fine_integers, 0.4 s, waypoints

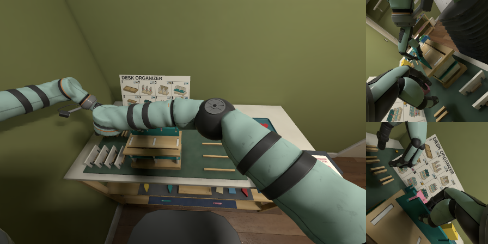R 457 199 998, 6 -20 -98, 100 0 7, 1, tips 12 30 104, 16 44 105, 3 45 105. L 481 343 992, 0 0 -100, 0 100 0, 26, tips 13 -20 104, 18 -58 105, 3 -58 105. Base. Camera 119 6 1415, 68 3 -73, 4 -100 0
45728,19931,99750,20974,20782,-1370,149,1155,3040,10409,1648,4427,10536,305,4472,10520,48085,34259,99241,-4,31413,-59,2560,1300,-2004,10439,1784,-5822,10536,302,-5826,10477,0,0,0

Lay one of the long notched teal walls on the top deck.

45729,19932,99689,20979,20785,-1369,752,1135,2686,10402,1648,4765,10505,280,4797,10489,48118,34266,99213,-3,31415,-61,2562,1299,-2008,10440,1785,-5823,10538,302,-5827,10481,20,-2,0
